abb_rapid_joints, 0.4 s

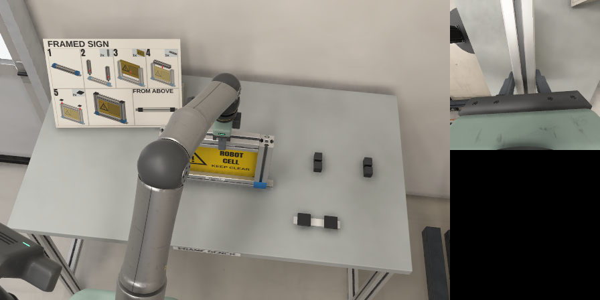R joints 13 27 -2 93 1 60 -106, 560 -135 229, 0 1 -100, 100 0 0, 40. Torso joints 476. Camera -268 -197 1475, 54 4 -84, 10 -99 2
MoveAbsJ [13.2,27.0,-2.0,92.8,1.4,60.4,-105.9], vmax, fine, tool0;
g_MoveTo 39.8;
Set_torso [476.1];

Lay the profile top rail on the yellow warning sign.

MoveAbsJ [13.3,27.3,-2.0,93.1,1.5,59.7,-106.0], vmax, fine, tool0;
g_MoveTo 29.8;
